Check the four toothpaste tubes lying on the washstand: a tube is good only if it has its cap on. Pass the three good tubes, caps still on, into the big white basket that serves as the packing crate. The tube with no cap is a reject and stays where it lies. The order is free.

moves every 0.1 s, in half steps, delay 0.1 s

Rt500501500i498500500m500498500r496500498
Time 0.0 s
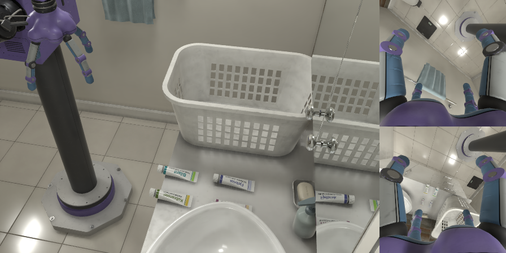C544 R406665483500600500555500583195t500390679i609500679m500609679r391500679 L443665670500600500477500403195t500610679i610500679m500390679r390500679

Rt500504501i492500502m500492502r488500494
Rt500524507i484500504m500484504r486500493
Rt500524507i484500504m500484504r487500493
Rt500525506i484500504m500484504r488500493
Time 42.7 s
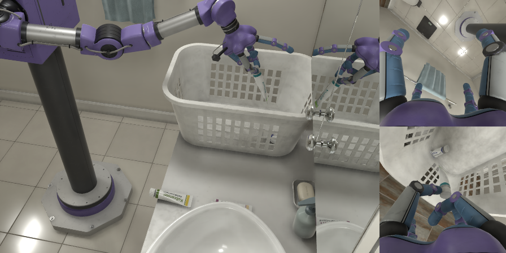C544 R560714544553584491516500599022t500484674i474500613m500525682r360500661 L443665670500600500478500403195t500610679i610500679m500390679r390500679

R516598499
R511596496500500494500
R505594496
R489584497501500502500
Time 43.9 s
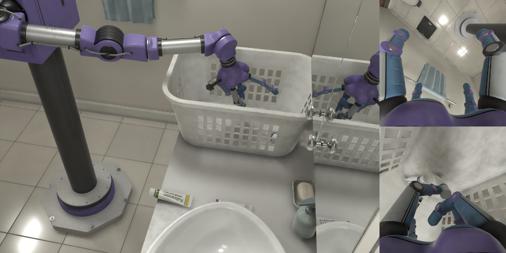C544 R548753546530595495515500599022t500484674i474500613m499525682r360500661 L443665670500600500478500403195t500610679i610500679m500390679r390500679

R440552508504500526500
R450554507505502522500
R460554506503500516500
R471552502501500510500
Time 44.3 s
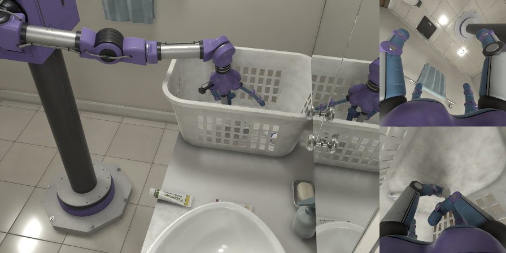C544 R536763548513599498516500599021t500484674i474500613m498525682r360500661 L443665670500600500478500403195t500610679i610500679m500390679r390500679

R475556501
R484552501
R488548502
R498526501
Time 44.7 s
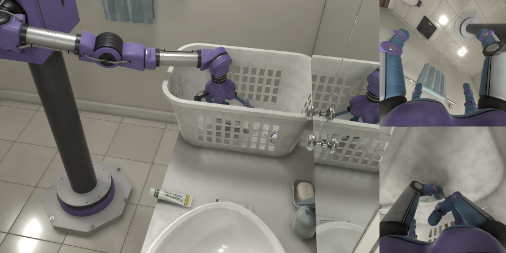C544 R530775549509600499516500599021t500484674i474500613m498525682r360500661 L443665670500600500478500403195t500610679i610500679m500390679r390500679

hold
hold
hold
hold
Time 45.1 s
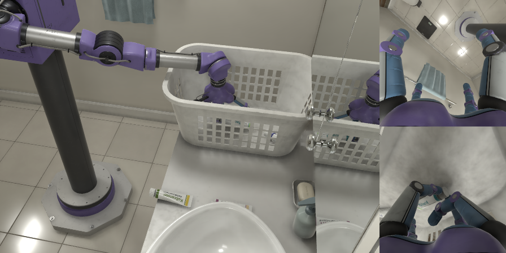C544 R530778549509600498516500599021t500485674i474500613m498525682r360500661 L443665670500600500478500403195t500610679i610500679m500390679r390500679

Rt500491498m500507500
hold
Rt500489501
Rt500489501m500508501
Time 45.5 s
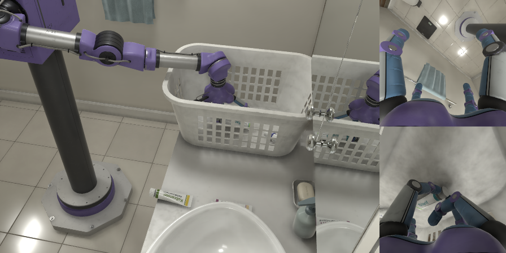C544 R530778549509600498516500599030t500479672i474500613m498528681r360500661 L443665670500600500478500403195t500610679i610500679m500390679r390500679

Rt500494499m501506499
Rt500499498m501506499
Rm501503499
Rt500498503m501501498
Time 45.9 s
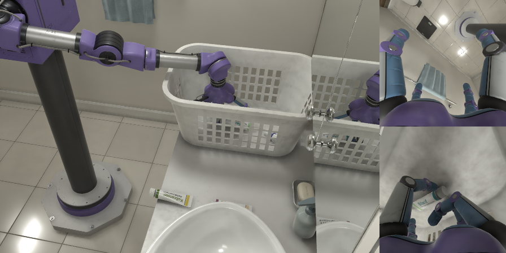C544 R530778549509600498515500599046t500470672i474500613m499536681r360500661 L443665670500600500478500403195t500610679i610500679m500390679r390500679

Rt500492507
hold
Rt500495504
hold
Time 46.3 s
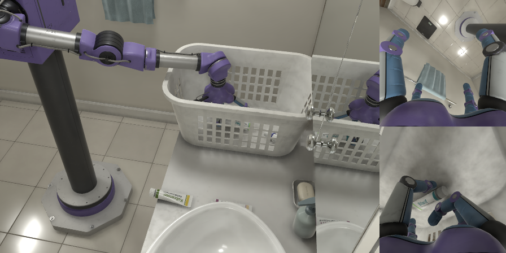C544 R530778549509600498516500599053t500464678i474500613m500537679r360500661 L443665670500600500478500403195t500610679i610500679m500390679r390500679

hold
R503476497
R506446492
R509418489
R509400489501500502500
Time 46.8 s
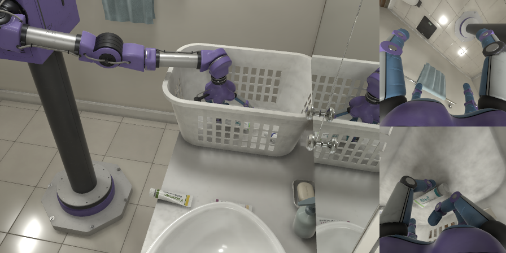C544 R531772548509600498516500599055t500463679i474500613m500537679r360500661 L443665670500600500478500403195t500610679i610500679m500390679r390500679

R509390487
R508388485
R505396488499500496500
R501404489499502490500
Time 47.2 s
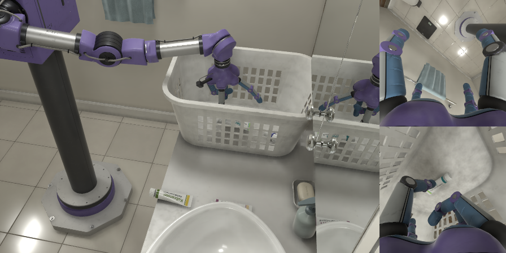C544 R533750545509600499516500599055t500463679i474500613m500537679r360500661 L443665670500600500478500403195t500610679i610500679m500390679r390500679

R497406490498502486500
R496396489497502482500
R494390487495502478500
R491388484495502476500
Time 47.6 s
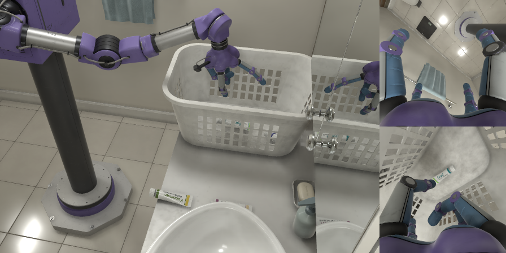C544 R533729543520598497517500599055t500463679i474500613m500537679r360500661 L443665670500600500478500403195t500610679i610500679m500390679r390500679

R484394474495502476500
R476402457494502475500
R468418437495502478500
R462438417498502488500
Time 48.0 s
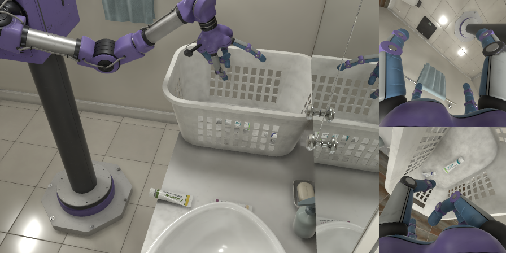C544 R531706537538592493518500598055t500463679i474500613m500537679r360500661 L443665670500600500478500403195t500610679i610500679m500390679r390500679

R459458406498502494500
R455478399499500496500
R452492398499500498500
R451498396499500498500
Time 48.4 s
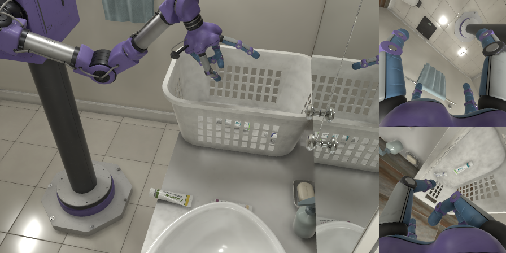C544 R522696518545589492519500598055t500463679i474500613m500537679r360500661 L443665670500600500478500403195t500610679i610500679m500390679r390500679

R453500395499500498500
R453500395499500496500
R451502396
R451502396499500498500
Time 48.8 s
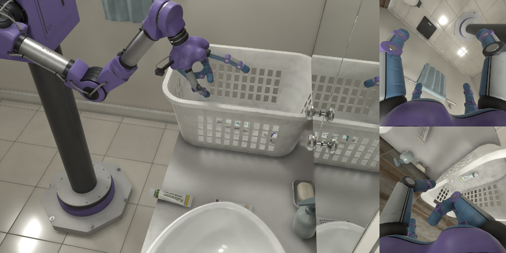C544 R512696496548587491519500598055t500463679i474500613m500537679r360500661 L443665670500600500478500403195t500610679i610500679m500390679r390500679

R452504398499500496500
R448510399499500496500
R446524404499500496500
R443538411501502496500
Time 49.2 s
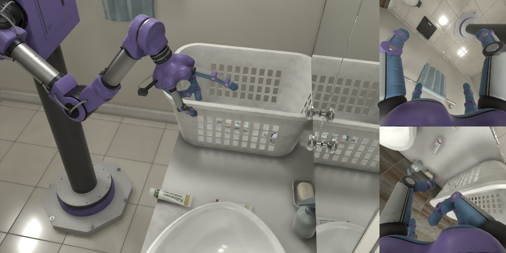C544 R502697474550586490519500598055t500463679i474500613m500537679r360500661 L443665670500600500478500403195t500610679i610500679m500390679r390500679

R442556426500500500500
R440570441503500510500
R443584459503500516500
R448594474503500518500
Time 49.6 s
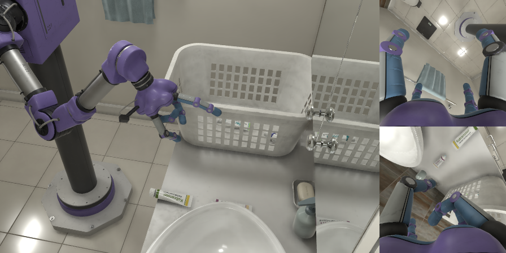C544 R489708458549587490519500598055t500463679i474500613m500537679r360500661 L443665670500600500478500403195t500610679i610500679m500390679r390500679

R453600489505500515500
R455604497505500515500
R457604503503500516500
R457604505503500516500
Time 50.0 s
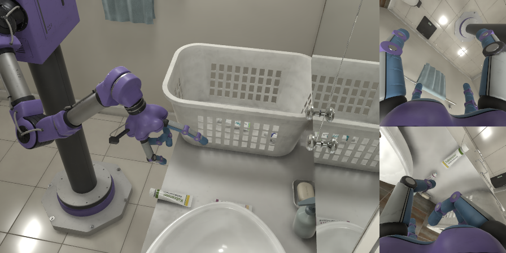C544 R478729455539592493519500598055t500463679i474500613m500537679r360500661 L443665670500600500478500403195t500610679i610500679m500390679r390500679

R457602505502500514500
R457600503502500514500
R463588501504500511500
R471568501503500510500
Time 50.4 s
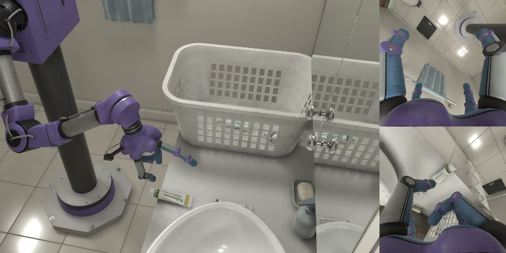C544 R469751456529596494519500598055t500463679i474500613m500537679r360500661 L443665670500600500478500403195t500610679i610500679m500390679r390500679

R482542501502500506500
hold
R498504501501500502500
hold
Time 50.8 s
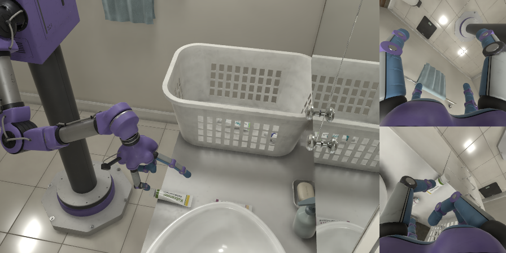C544 R464761456524597495519500598055t500463679i474500613m500537679r360500661 L443665670500600500478500403195t500610679i610500679m500390679r390500679

hold
R501522498501500504500
R503548495500500508500
R505564494501500510500
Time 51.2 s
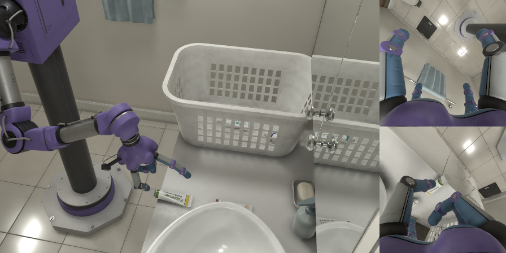C544 R464763456523597496519500598055t500463679i474500613m500537679r360500661 L443665670500600500478500403195t500610679i610500679m500390679r390500679

R505564496500500508500
R501558498
R500546500
R500526500
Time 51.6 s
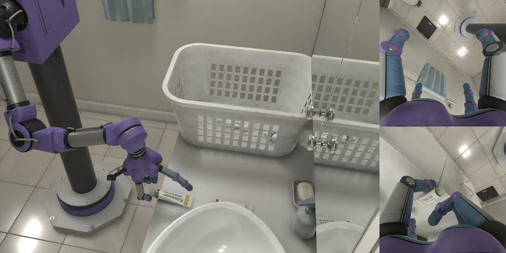C544 R465776455517599497519500598055t500463679i474500613m500537679r360500661 L443665670500600500478500403195t500610679i610500679m500390679r390500679

R500508500
hold
hold
hold
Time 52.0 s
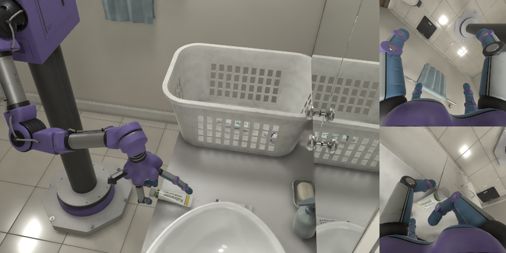C544 R465779455517598497519500598055t500463679i474500613m500537679r360500661 L443665670500600500478500403195t500610679i610500679m500390679r390500679

Rt500510501m500493501
hold
Rt500512500
Rt500508499m500493500
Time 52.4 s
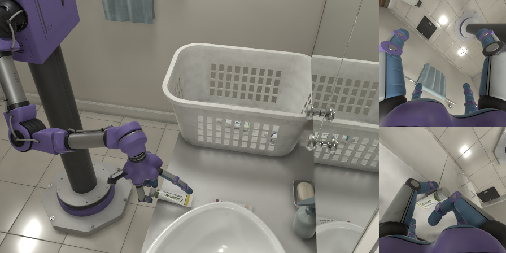C544 R465779455517598496519500598040t500471680i474500613m500531680r360500661 L443665670500600500478500403195t500610679i610500679m500390679r390500679

Rm500493500
Rm500493500
Rm500493499
Rm500493498
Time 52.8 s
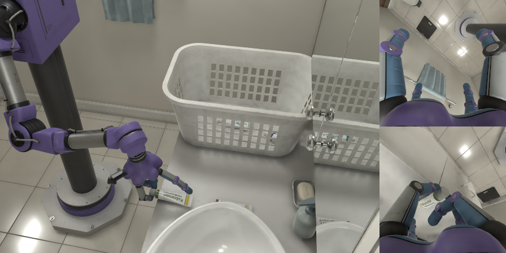C544 R465779455517598496519500598028t500478679i474500613m500525680r360500661 L443665670500600500478500403195t500610679i610500679m500390679r390500679

Rt500505496m501490497
Rt500505496m501489496
Rm501488495
Rt500507495m500487493
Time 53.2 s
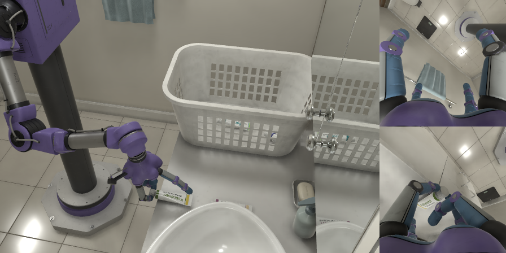C544 R465779455517598496519500598025t500477678i474500613m501521680r360500661 L443665670500600500478500403195t500610679i610500679m500390679r390500679

Rt500510494m499488494
R500492500t500514492m498489494
R502470499
R506444498499500496500
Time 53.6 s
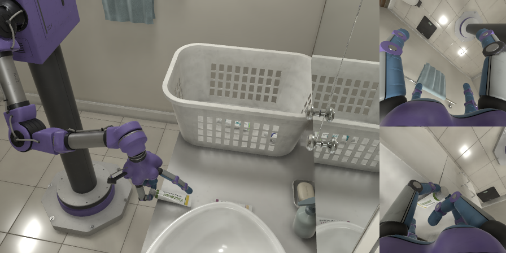C544 R465778455517598497519500598023t500479677i474500613m500522680r360500661 L443665670500600500478500403195t500610679i610500679m500390679r390500679

R512424498498500494500
R520416496500500494500
R528414496500500494500
R535416491500500492500
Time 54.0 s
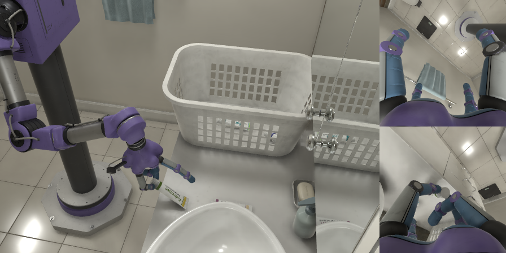C544 R468762454521598496519500598023t500481676i474500613m499524681r360500661 L443665670500600500478500403195t500610679i610500679m500390679r390500679

R547418490496500489500
R557422489496500487500
R563428487497500484500
R561436488498500486500
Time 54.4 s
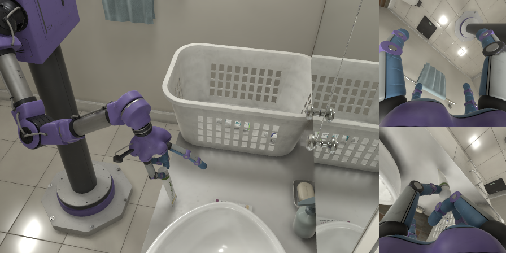C544 R479745452530595494519500598022t500482675i474500613m499524681r360500661 L443665670500600500478500403195t500610679i610500679m500390679r390500679

R551452489496500489500
R538468493497500490500
R518486497
hold
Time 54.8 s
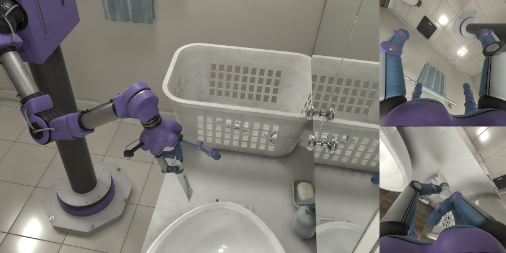C544 R489736450536593493519500598022t500482675i474500613m499524681r360500661 L443665670500600500478500403195t500610679i610500679m500390679r390500679

hold
hold
R505476503499500498500
R513448502499500496500
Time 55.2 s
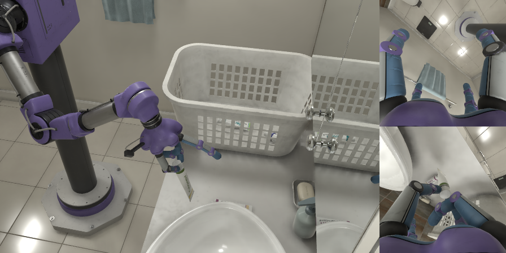C544 R489736450537593493519500598022t500482675i474500613m499524681r360500661 L443665670500600500478500403195t500610679i610500679m500390679r390500679

R522418504498500494500
R525404505500500492500
R527394506500500492500
R529392506498500492500
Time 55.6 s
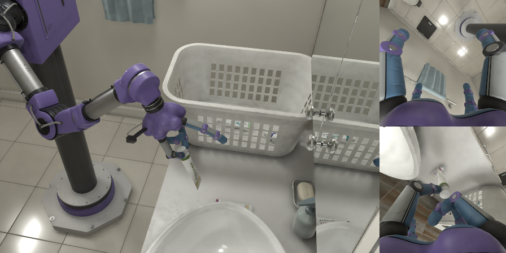C544 R494718451541591492519500598022t500482675i474500613m499524681r360500661 L443665670500600500478500403195t500610679i610500679m500390679r390500679

R531390507498500492500
R530392510497500490500
R531396520497500490500
R537402531497500490500
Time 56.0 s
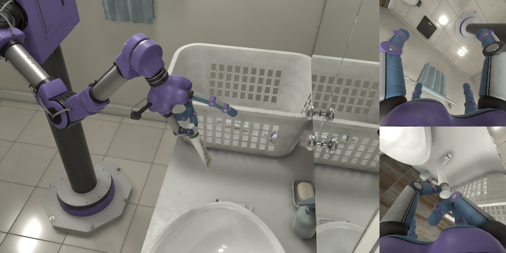C544 R501695453547588491519500598022t500482675i474500613m499524681r360500661 L443665670500600500478500403195t500610679i610500679m500390679r390500679

R542410548499498490500
R544420562499498490500
R546438576498496494500
R548452588499494496500
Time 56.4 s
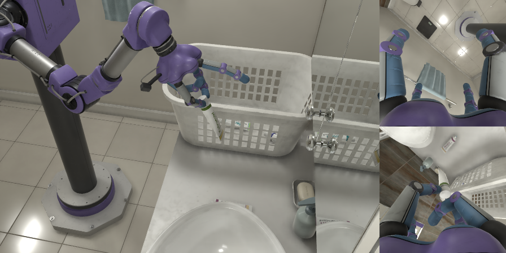C544 R510677464552585491518499598022t500482675i474500613m499524681r360500661 L443665670500600500478500403195t500610679i610500679m500390679r390500679

R548470596501494496500
R545482599501494496500
R545492601499494498500
R544496604499494498500
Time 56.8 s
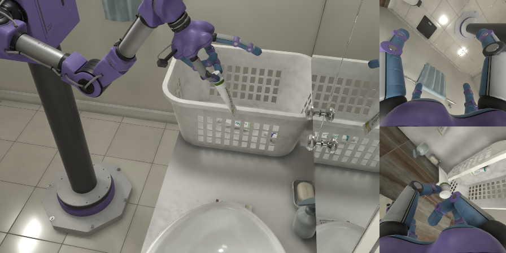C544 R520671484554584494513499599022t500482675i474500613m499524681r360500661 L443665670500600501478501403195t500610679i610500679m500390679r390500679

R542498604501494496500
R542498602501494496500
R544498602501494498500
R544498604501494498500
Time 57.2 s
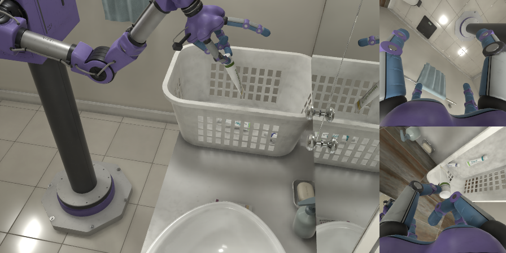C544 R529671506556583496509498600022t500482675i474500613m499524681r360500661 L443665670500600501478500403195t500610679i610500679m500390679r390500679

R544500604501494496500
R544502602501494496500
R544508602501494496500
R543518600501492496500
